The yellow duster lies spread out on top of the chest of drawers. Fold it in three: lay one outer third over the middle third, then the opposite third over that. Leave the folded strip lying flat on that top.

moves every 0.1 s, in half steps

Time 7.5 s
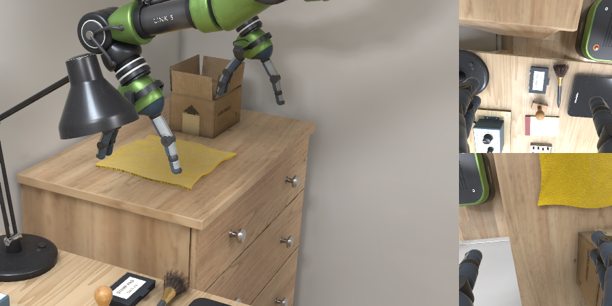C521 R521633682500600500409500542126t500425646i512574647m488574647e575547648 L467633572500600500591500458126t500575645i512426647m488426647e523542544

R503496498t500501500i500499500m500499500 L505496497t500499500i500501500m500501500
R500500496499494505500t500503501i500497501m500497501 L505498504504508502500t500496501i500503501m500503501
R490506492497484514500t500514504i500490503m500490503 L504504519510518508500t500486504i500511503m500511503
R484512489496472521500t500504500i500499500m500499500 L504508530514530512500t500496500i500502500m500502500
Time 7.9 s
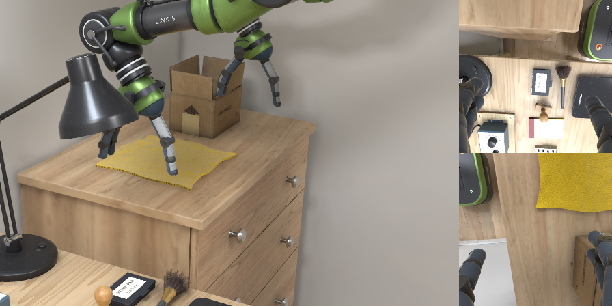C521 R520633682497600499408498539124t500429647i512570648m488570648e576548648 L467633573499600502589502455124t500570647i512429648m488429648e524543545

R482512490497464525500t500511503i500492502m500492502 L505510536516538516500t500489503i500509502m500509502
R488506491500456528500t500497497i500501498m500501498 L507504535517546517500t500503497i500499498m500499498
R494502494503452528500t500499498i500499498m500499498 L511502533516550519500t500500498i500501499m500501499
R502494496508446525500t500498497i500500498m500500498 L518494529512556521500i500500498m500500498
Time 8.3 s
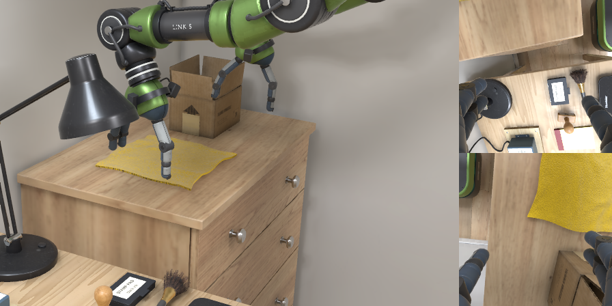C521 R516635680481598495402482513116t500433646i512566647m488566647e582555644 L468634580491599514572516433115t500566646i512434647m488434647e532552544

R507488500512442523500t500502499i500498499m500498499 L522490524508562521500t500498499i500502499m500502499
R511482496514436520500t500504500i500496500m500496500 L529484525503568521500t500496500i500503500m500503500
R515478491515432517500t500505500i500495500m500495500 L535480528501572521500t500495500i500504500m500504500
R512482486515428514500t500505500i500495500m500495500 L537482534500576519500t500495500i500505500m500505500
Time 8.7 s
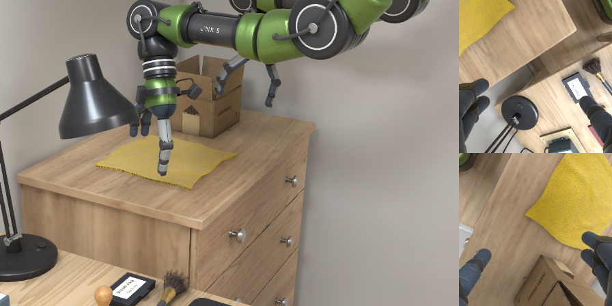C521 R518632680472596494408471474107t500438646i512562647m488562647e592564637 L472632585486597521538525411107t500562646i512438647m488438647e544561542

R506488487514424512500t500504500i500495500m500495500 L532488537499580517500t500496500
R497496488514418512500t500504500i500495500m500495500 L524494544498586515500t500496500i500504500m500504500
R494500490515416510500t500504500i500495500m500495500 L521500546496588512500t500496500i500504500m500504500
R491502489516414507500t500504500i500495500m500495500 L519502547493590511500t500496500i500505500m500505500
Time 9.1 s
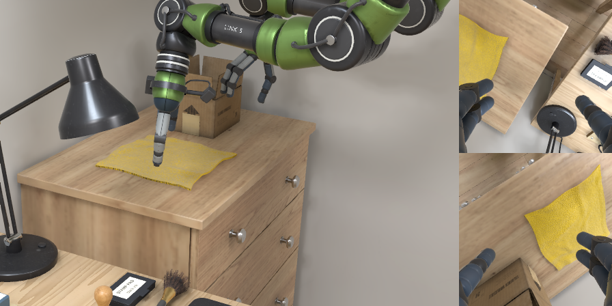C521 R517631678470595487432470433096t500443646i512556647m488556647e598569633 L476631593490596526488525404097t500557646i512443647m488443647e551565542

R490502492518414503500t500504500i500495500m500495500 L520504549490592511500t500496500i500505500m500505500
R491504489519414500500t500504500i500495500m500495500 L520504549488592512500t500495500i500505500m500505500
R492506491519414500500t500505500i500495500m500495500 L522506548488592512500t500495500i500505500m500505500
R491508489519416500500t500505500i500495500m500495500 L522508548488590512500t500495500i500505500m500505500
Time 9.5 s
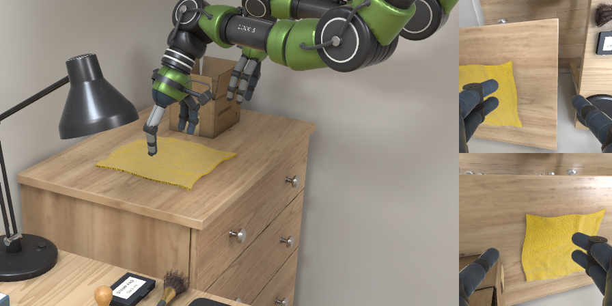C521 R515632676477596484474478406086t500448646i512550647m488550647e601571630 L479632601498597523439517423086t500552646i512449647m488449647e555566544

R491510489522418501500t500505500i500495500m500495500 L522510548489590513500t500495500i500505500m500505500
R491510489522422501500t500505500i500495500m500495500 L519512547489586513500t500495500i500505500m500505500
R493512488524424502500t500505500i500495500m500495500 L521512546489584516500t500495500i500505500m500505500
R493512488524428502500t500505500i500495500m500495500 L520512544490578518500t500495500i500505500m500505500
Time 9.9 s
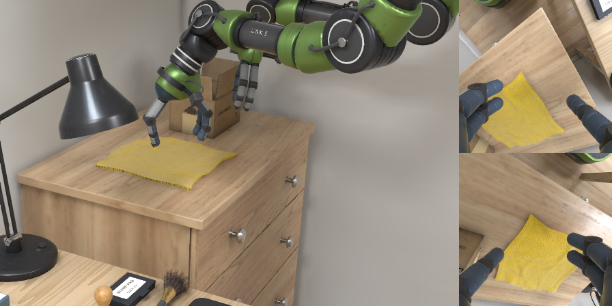C521 R514635675484598487520490402074t500454646i512545647m488545647e604572628 L483635610500599516408506462075t500546646i512454647m488454647e558567545

R493512488525432503500t500505500i500495500m500495500 L520512541491576520500t500495500i500505500m500505500
R494510490525438506500t500505500i500495500m500495500 L518512538492570521500t500495500i500505500m500505500
R496512489521444508500t500505500i500495500m500495500 L517512536493566520500t500495500i500505500m500505500
R497512490521450508500t500505500i500495500m500495500 L516512535495560522500t500495500i500505500m500505500
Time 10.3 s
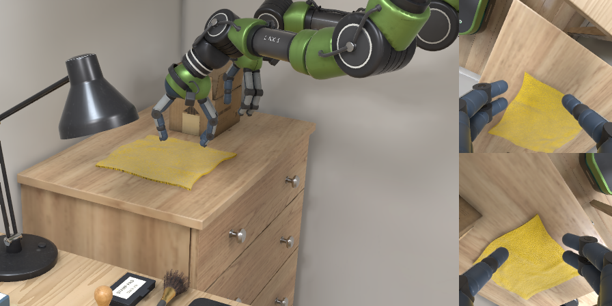C521 R513637673485599495553504416063t500459646i512539647m488539647e608574625 L485637616494599511400494502063t500540646i512460647m488460647e562569545

R497512490523454507500t500502500i500499500m500499500 L515512533495554522500t500496500i500505500m500505500
R495512491525460506500t500510498i500492499m500492499 L516512530493548523500t500494499i500505499m500505499
R497510490528464504500t500501500i500499500m500499500 L515510526491544524500t500484496i500512498m500512498
R498506492523474503500t500512498i500491499m500491499 L511508519491532520500t500494499i500504500m500504500
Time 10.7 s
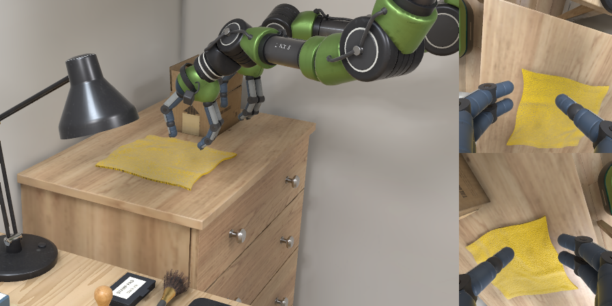C521 R512639673482598506571517432053t500465645i512535646m488535646e613576623 L487639622484598509407482531044t500529644i512468645m488468645e565570544

Rt500498501i500501501m500501501 L508504509496518512500t500504501i500498501m500498501
R501502497505494501500 Li500495501m500495501
R499500498 L502500499501502502500
Ri500502500m500502500
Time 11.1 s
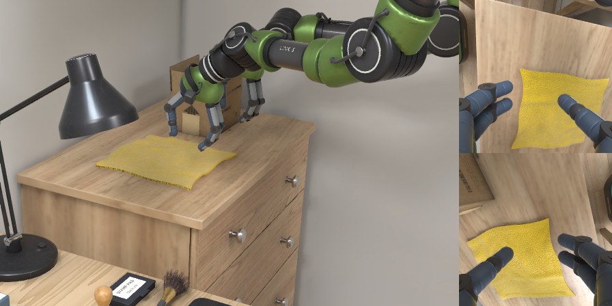C521 R511640672481598509574520436054t500464646i512535647m488535647e614576622 L488639623481598509409479536054t500536645i512465647m488465647e566570544

hold
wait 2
R502496496 L502496496
R504496495 L504496495
hold
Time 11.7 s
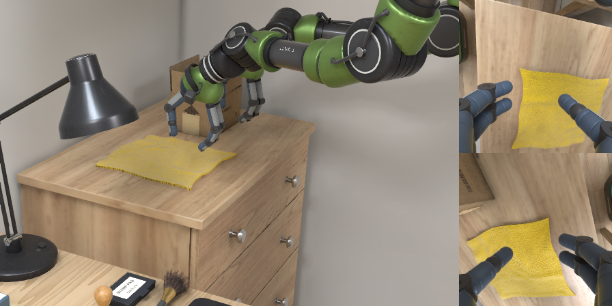C521 R511639672481598509574520436055t500464646i512536647m488536647e614576622 L488639623481598509409479536055t500536646i512465647m488465647e566570544

L502498496
hold
R502498499
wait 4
Re498508501 Le498508501
